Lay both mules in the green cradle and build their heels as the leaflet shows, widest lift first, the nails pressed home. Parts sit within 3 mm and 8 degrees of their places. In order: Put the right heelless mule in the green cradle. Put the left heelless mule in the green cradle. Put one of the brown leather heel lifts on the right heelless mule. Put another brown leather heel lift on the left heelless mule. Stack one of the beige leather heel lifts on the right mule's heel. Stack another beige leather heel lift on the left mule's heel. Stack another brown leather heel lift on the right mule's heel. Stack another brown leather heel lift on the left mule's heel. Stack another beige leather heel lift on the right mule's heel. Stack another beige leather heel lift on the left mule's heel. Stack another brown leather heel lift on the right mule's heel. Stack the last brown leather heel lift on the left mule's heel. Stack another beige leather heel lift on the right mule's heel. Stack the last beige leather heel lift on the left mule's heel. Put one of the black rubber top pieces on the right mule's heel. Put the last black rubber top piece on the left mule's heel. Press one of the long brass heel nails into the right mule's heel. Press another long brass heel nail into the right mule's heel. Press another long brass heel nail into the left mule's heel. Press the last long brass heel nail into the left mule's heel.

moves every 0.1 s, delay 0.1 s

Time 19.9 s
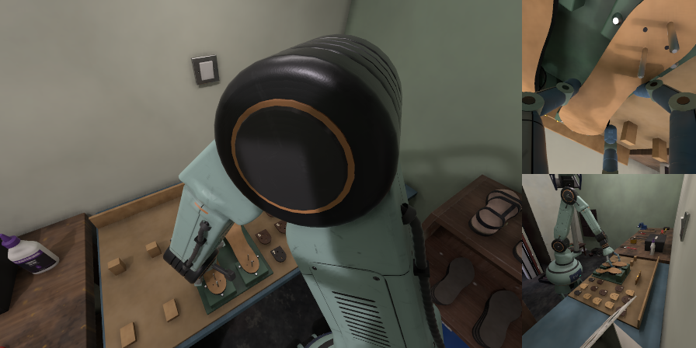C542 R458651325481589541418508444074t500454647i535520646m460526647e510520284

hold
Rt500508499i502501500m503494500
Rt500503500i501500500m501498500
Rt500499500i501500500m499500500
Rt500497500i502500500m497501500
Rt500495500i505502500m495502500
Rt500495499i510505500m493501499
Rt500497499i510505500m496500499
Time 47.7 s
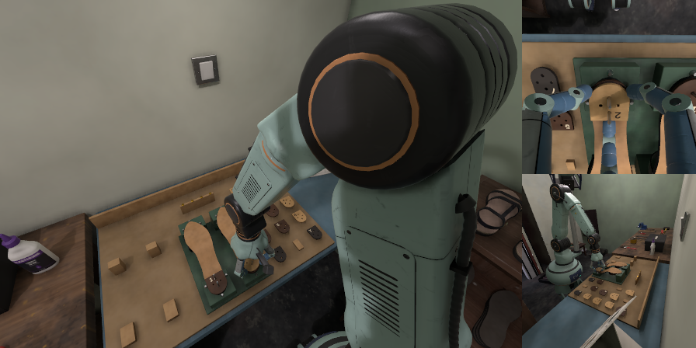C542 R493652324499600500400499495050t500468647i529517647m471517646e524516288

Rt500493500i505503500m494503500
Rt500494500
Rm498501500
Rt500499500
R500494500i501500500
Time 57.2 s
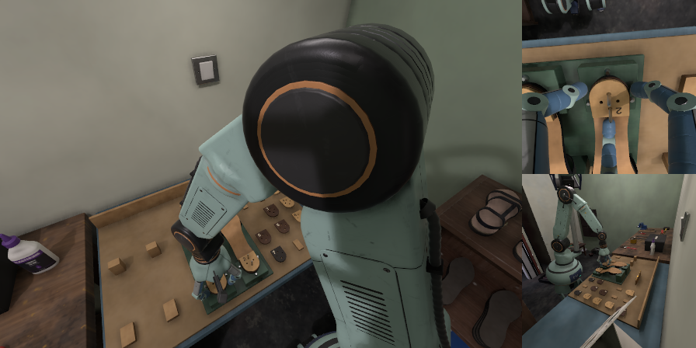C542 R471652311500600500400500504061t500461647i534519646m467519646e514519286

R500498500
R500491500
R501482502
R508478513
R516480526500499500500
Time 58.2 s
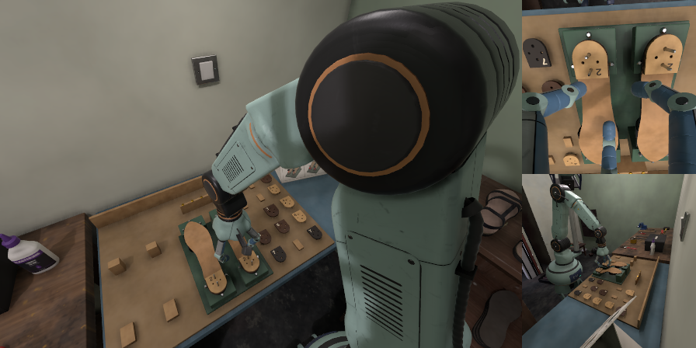C542 R485641335499600499400499501062t500461647i534519646m466520646e524516289

R527499545
R527501545501499500500
R527505545501498500500
R527511545
R526517543501498499500
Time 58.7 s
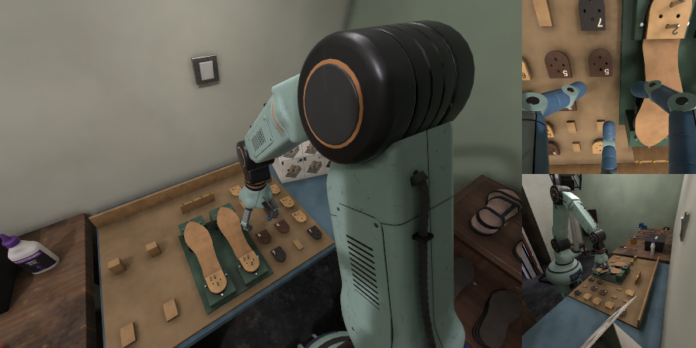C542 R500643360499600499400499498062t500461647i534519646m466520646e525522301

R523522539
R521524536
R517521529501499500500
R512515520
R506508510
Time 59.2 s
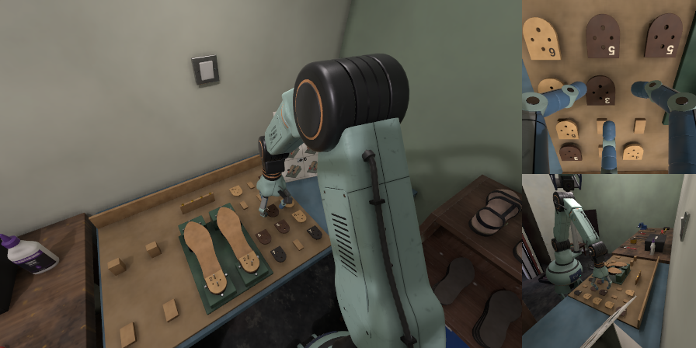C542 R510653377499600500400499496062t500461647i534519646m466520646e526531316

R502503503
hold
hold
R501509501
R501518501t500504499i495497499m505497499
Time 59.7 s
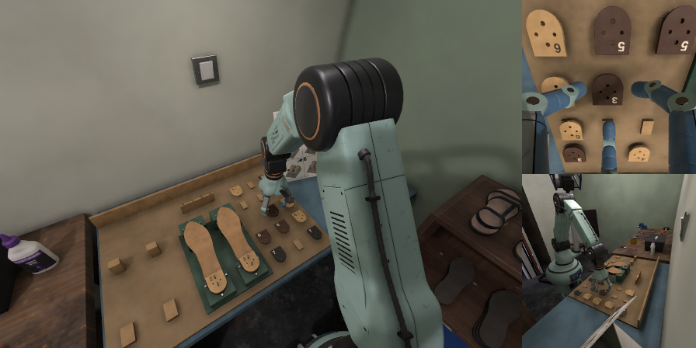C542 R510656378500600501400500496062t500461647i534519646m466520646e526532318

R501519501t500501500i500500501m500500501
R500515501t500504500i496498500m504498500
R500509500t500499501i502501501m499501501
Ri501501500
hold
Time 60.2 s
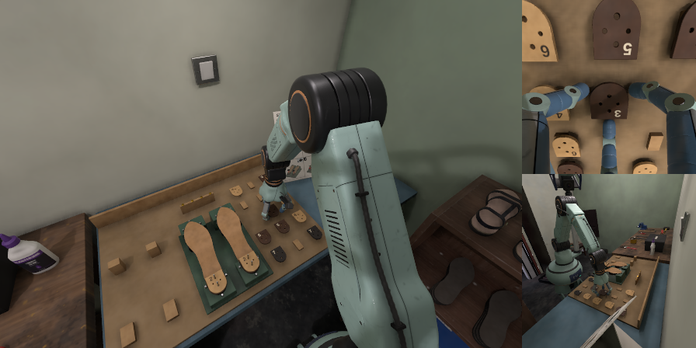C542 R511662378500600500400500496058t500463647i532519647m468519647e525535321

Rt500499500
Rt500506500i495497500m504497500
Ri496497500
Rt500506500i496497500m504497500
Rt500505500i495497500m505497500
Rt500503499i497499499m502499499
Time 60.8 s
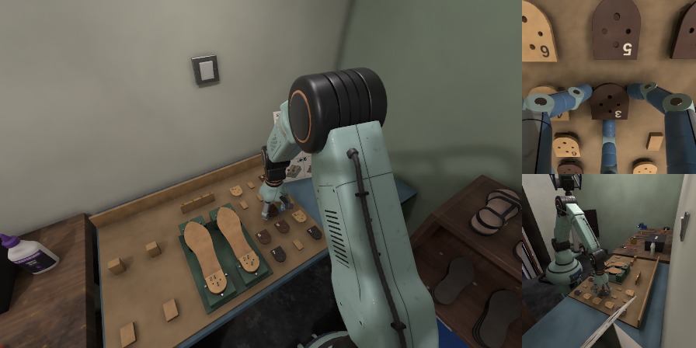C542 R511662378500600500400500496049t500469647i529516647m472516647e525535321

Rt500506498i493496498m507496498
R500499499t500509496i488493495m511494495
R499494495t500510496i487492495m512493495
R496488490
R493480482t500509497m511494496
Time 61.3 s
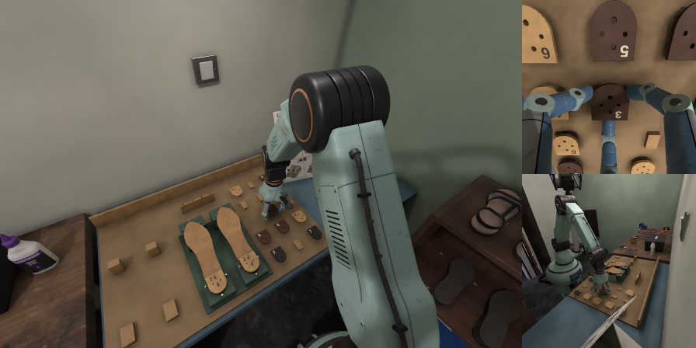C542 R510660376500600501400500496045t500470646i527516646m474515646e525533318

R490472475
R487468469
R486467465
R485471461
R483477458
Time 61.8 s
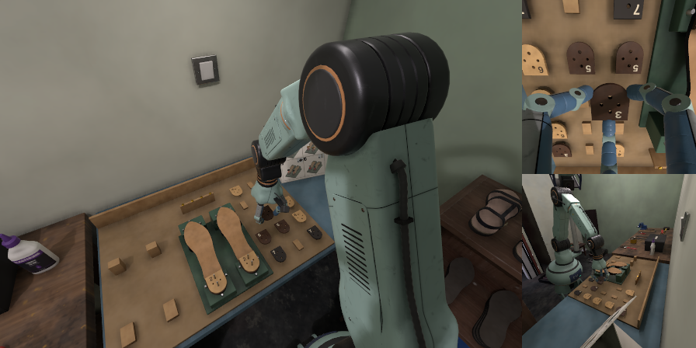C542 R503644359500600501400500496045t500470646i527516646m474515646e527521300

R482485455
R481492452i488491495
R482497454
R483499456
R486500464
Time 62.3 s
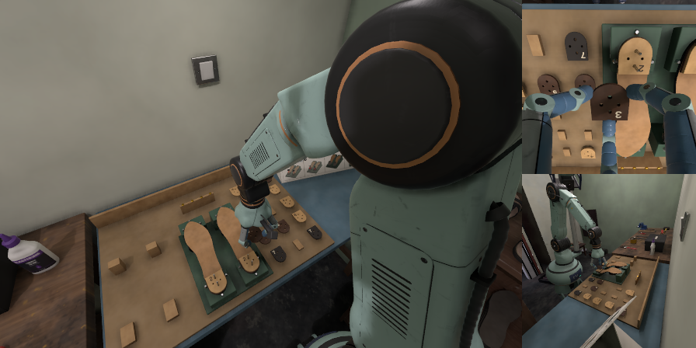C542 R494639334500600501400500496045t500470646i528516646m474515646e529514284

R490500475499500500500
R494501487
R498501496
hold
R500500500499500500500
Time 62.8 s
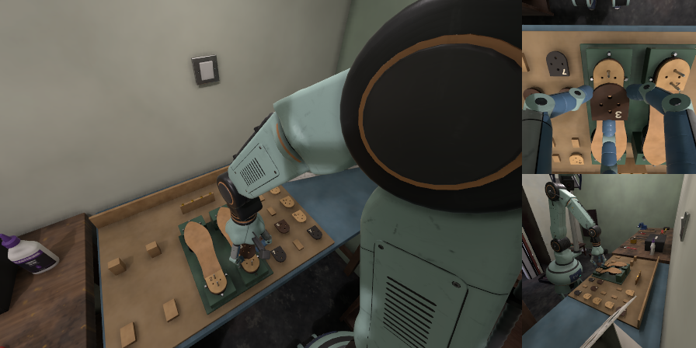C542 R491639327500600501400500496045t500470646i528516646m474515646e530513281

hold
hold
hold
R503506497
R506511493
R505513493
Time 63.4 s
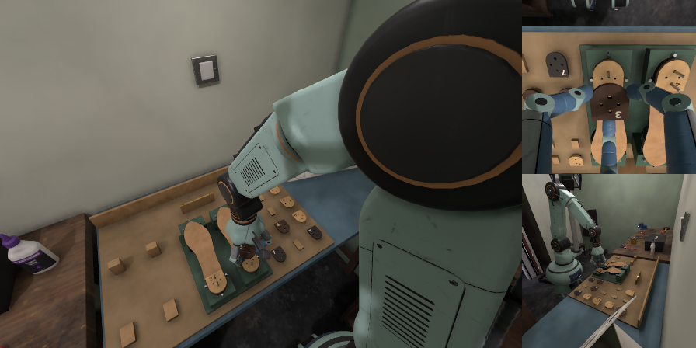C542 R492641326500600500400500496045t500470646i528516646m474515646e529513282

R504513495
R502509498
R500505500
R499503500
R499504501
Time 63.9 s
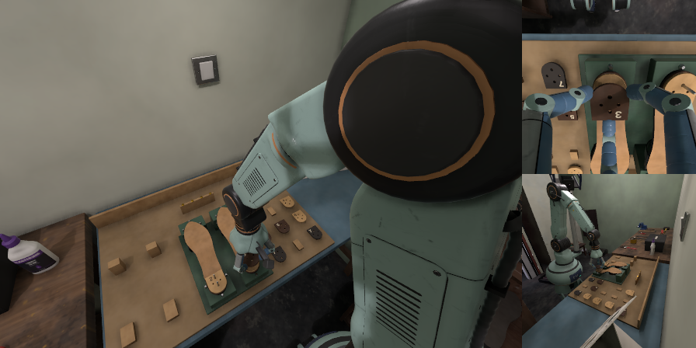C542 R493646324500600500400500496045t500470646i528516646m474515646e527514284

R500506501
R500509500
R500509499
R500508500
R500505500
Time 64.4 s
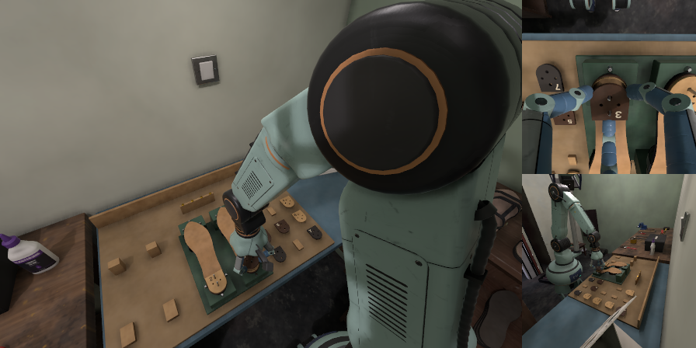C542 R493650324500600500400500496045t500470646i528516646m474515646e525516287

hold
R500500500
hold
Rt500507498i491494497m508496498
Rt500502499i497498499m503499499
Rt500499500i501501500m499501500
Rt500497500i503502500m497501500
Rt500495500i504502500m496502500
Rt500493500i505503500m494503500
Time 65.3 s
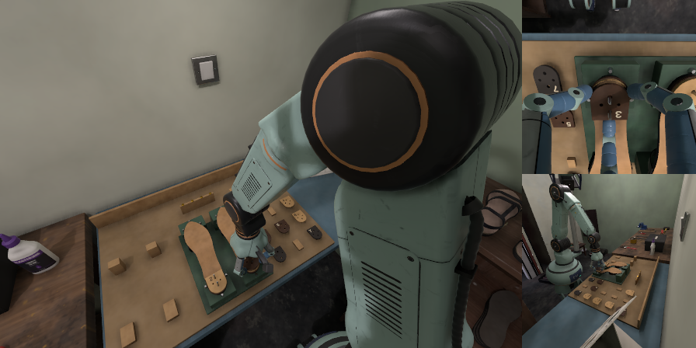C542 R493651324500600500400500496050t500468646i530517646m472516646e525516288

Ri503502500m496503500
hold
R500499500
R500490501
R501482506
